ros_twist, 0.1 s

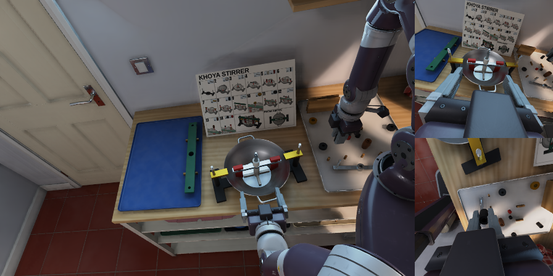R 158 -399 203, 0 0 -100, 29 -96 0, 20. L 381 -131 228, 29 -87 -40, -95 -32 0, 94. Base. Camera 338 150 937, 30 -52 -80, -95 -27 -18

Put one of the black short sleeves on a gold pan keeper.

right_twist: {linear: {x: 0.182, y: 0.041, z: 0.030}, angular: {x: 0.05, y: 0.05, z: 0.33}}
right_gripper: {position: 0.000}
left_twist: {linear: {x: 0.000, y: 0.000, z: 0.000}, angular: {x: 0.00, y: 0.00, z: 0.00}}
left_gripper: {position: 0.094}
cmd_vel: {linear: {x: 0.000, y: 0.000}, angular: {z: 0.00}}
